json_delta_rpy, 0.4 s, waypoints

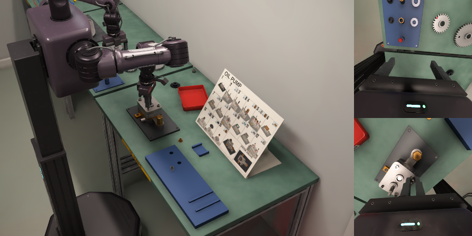R 366 -28 110, 0 -1 -100, -70 -71 1, 12. L 371 356 171, 0 0 -100, 100 1 0, 98. Base. Camera -247 -1406 1256, 37 68 -63, 87 -49 0

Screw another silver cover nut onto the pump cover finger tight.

{"right": {"position": {"x": 0.4, "y": 9.0, "z": -8.9}, "rotation": {"roll": 0.4, "pitch": -0.2, "yaw": 3.0}, "grip": 0.00}, "left": {"position": {"x": 0.1, "y": -0.9, "z": 0.4}, "rotation": {"roll": 0.1, "pitch": 0.0, "yaw": 0.0}}, "base": {"forward": -0.2, "left": 0.0, "turn_left": 0.0}}
